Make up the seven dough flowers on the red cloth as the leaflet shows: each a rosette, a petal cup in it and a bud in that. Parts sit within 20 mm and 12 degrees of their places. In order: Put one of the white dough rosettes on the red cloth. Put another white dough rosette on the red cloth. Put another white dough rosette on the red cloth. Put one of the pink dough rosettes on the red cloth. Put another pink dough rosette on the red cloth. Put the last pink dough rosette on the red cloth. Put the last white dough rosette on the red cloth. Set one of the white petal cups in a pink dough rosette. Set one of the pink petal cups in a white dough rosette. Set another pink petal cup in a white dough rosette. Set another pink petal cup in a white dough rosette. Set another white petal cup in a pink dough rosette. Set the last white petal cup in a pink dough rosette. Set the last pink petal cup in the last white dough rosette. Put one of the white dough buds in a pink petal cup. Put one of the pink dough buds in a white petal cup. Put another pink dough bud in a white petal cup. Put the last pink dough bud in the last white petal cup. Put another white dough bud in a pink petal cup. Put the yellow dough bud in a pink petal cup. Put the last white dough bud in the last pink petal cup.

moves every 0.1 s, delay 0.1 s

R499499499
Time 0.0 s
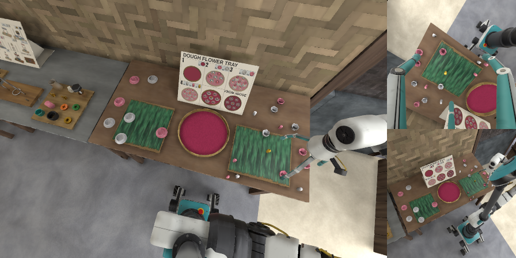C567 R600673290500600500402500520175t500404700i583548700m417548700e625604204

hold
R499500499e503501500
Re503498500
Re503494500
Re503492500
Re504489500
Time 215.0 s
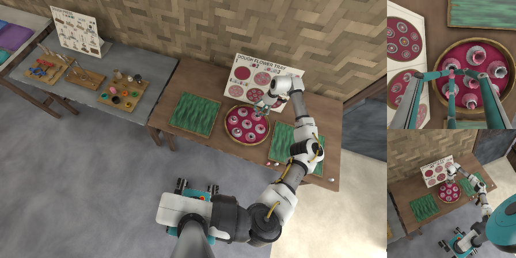C567 R607752387500600500426500433013t500489700i511506701m487508702e615677298

R498516499
R499509499
hold
hold
Rt500504499i496498499m503498499
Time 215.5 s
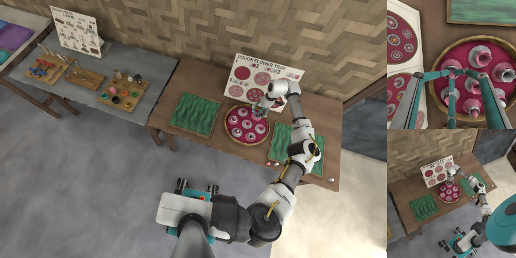C567 R607759388500600500426500433013t500489700i511506701m488508701e614680298

Rt500501500i499499500m501499500
Rt500499500i501500500m499500500
R499499498t500499500i501500500m499500500
R499492498t500499499i502501499m498501500
R499483497t500498499m497502500
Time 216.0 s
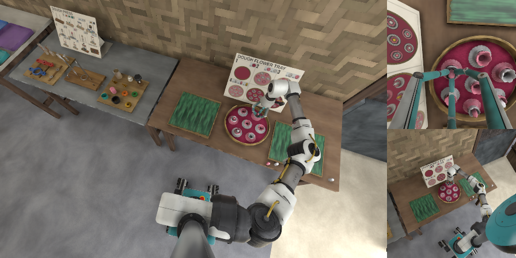C567 R607759388500600501426500433015t500487701i512507701m487508701e614680298

R500470492t500495500i504503500m495503500
R500463484t500490500i508505500m493504499
R501465468t500490500i508505500m494503499
R502473453t500494499i505503499
R504485441m499500499
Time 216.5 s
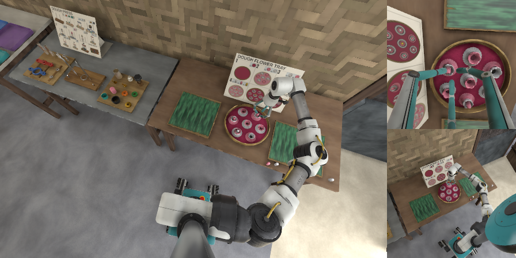C567 R607748383500600501426501433033t500477700i519511700m480512700e620676293

R504492436
R504497435
R503498435
R503499435
R503499435
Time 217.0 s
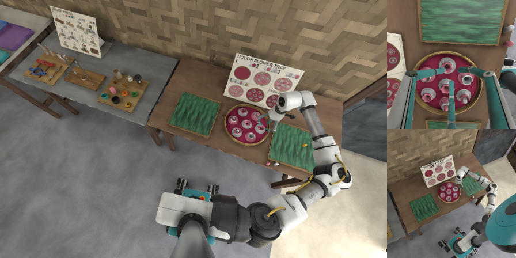C567 R609744357501600501426501433036t500475699i521512699m479512700e634675270

R503499435
R503499436
R503499435
R503499436
R503502437
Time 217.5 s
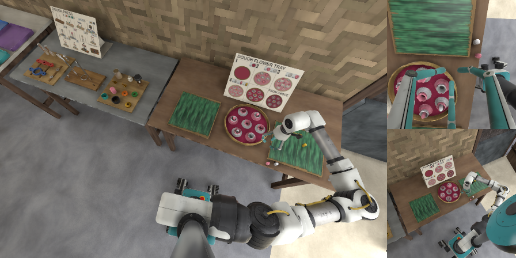C567 R611745330500600501426501433036t500475699i521512699m479512700e642669245

R503506441
R502513453
R501518467
R500520483
R500517493
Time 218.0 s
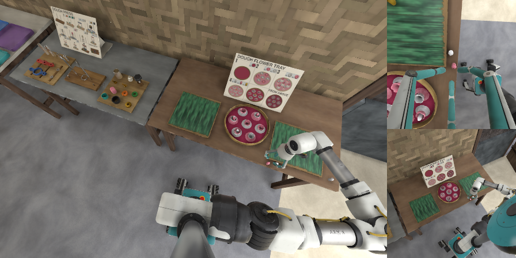C567 R613749307500600501426501433036t500475699i521512699m479512700e643658226

R499511498
hold
hold
hold
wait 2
R498506501t500502500i498499500m502498500
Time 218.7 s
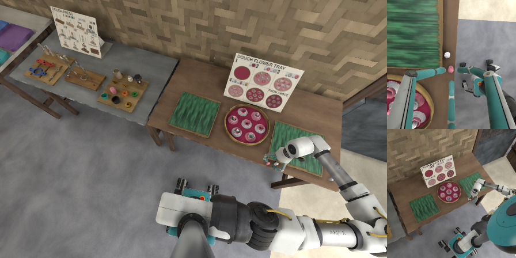C567 R613754305500600500426500433036t500475699i521512699m479512700e643659225

R497513501t500506499i493495498m507495498
R497520501t500501500i498499500m502499500
R498520500t500505498i494496498m506497498
R499518499t500499501i502502501m498502501
R499514499i502501501m498501501
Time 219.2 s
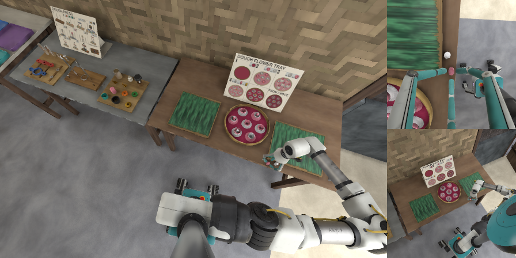C567 R612760306500600500426500433025t500480698i516509698m484509698e643661226

R499508499
Rt500499500
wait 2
R499499500
hold
Rt500502501i497498501m503498501
hold
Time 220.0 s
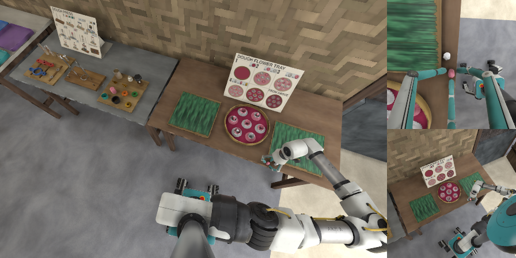C567 R612764306500600500426500433030t500478700i519511700m482511700e643662227

Rt500502501
Rt500503500i496498500m504498500
Rt500504500i496498500m504498500
Rt500504500i496498500m504498500
Rt500504500i495497499m505497499
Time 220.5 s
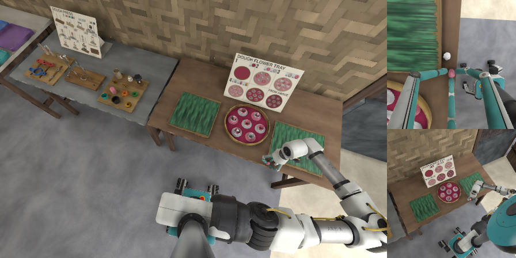C567 R613764306500600500426500433020t500482700i514508701m487508701e643662227

Rt500505500i495497499m505497499
Ri495497499m505497499
Rt500505499m505497499
Rt500507499i495497499m506497499
Rt500508498i494497498m506497498
Rt500508498i493496498m507496498
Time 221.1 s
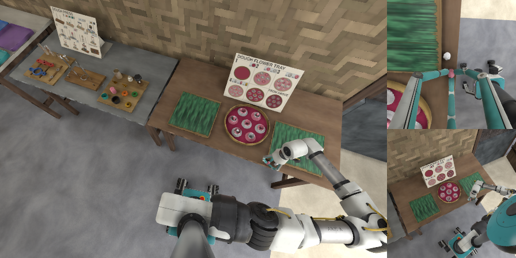C567 R613764306500600500426500433013t500486701i511506701m489506701e643662227

Rt500508497
R498497499
R498489499
R499479499
R499470500
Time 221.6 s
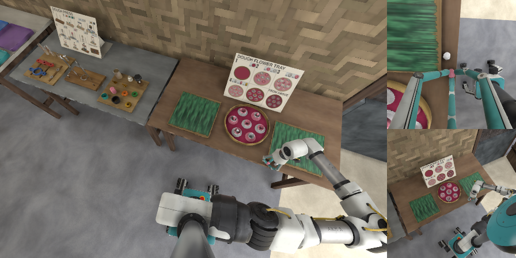C567 R612763306500600500426500433013t500488701i511508701m489507701e643662227

R498468499499500500500
R498476500
hold
R499495499
hold
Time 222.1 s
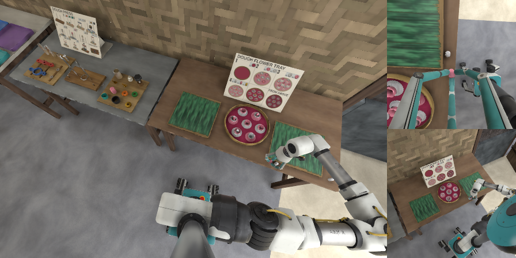C567 R612753306500600500426500433013t500488700i511508701m489507701e643659225

hold
hold
R497488504500504500500
R494478510500508500500
R487475524500511500500
R480480537500512500500
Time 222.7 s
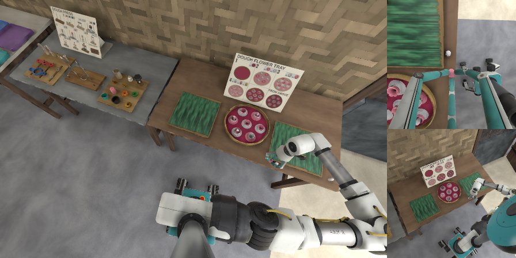C567 R612749307500600500423500436013t500488700i511508701m489507701e643659226

R475488547500512500500e497526550
R473494551500513499500
R473497551500513499500
R472498551501513499500
R473499551501512499500
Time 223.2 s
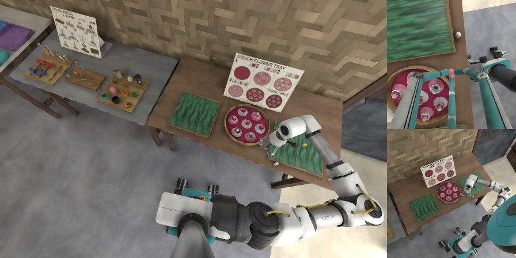C567 R603744326500600499413500451013t500488700i511508701m489507701e641670247

R473500550501512499500
R477502544501512500500
R481505534501511500500
R488509520501508500500
R494511509
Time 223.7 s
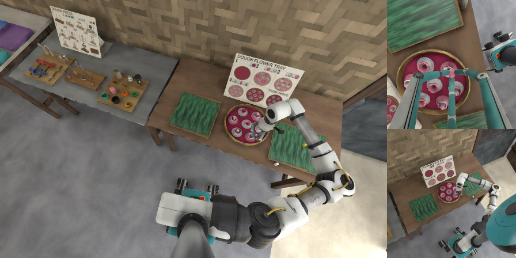C567 R593746346500600500405500468013t500488700i511508701m489508701e634678267

R497509502
R499504500
hold
hold
R499507501
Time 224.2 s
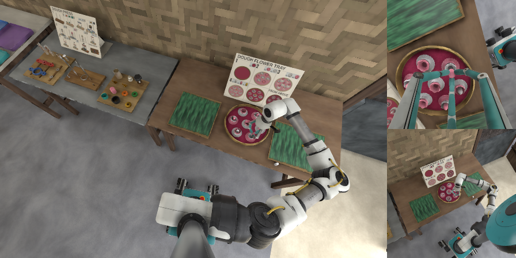C567 R592749349500600500404500471013t500488700i511508701m489508701e633680270

R499515503
R499522503
R499522502
R499518500
R498513499
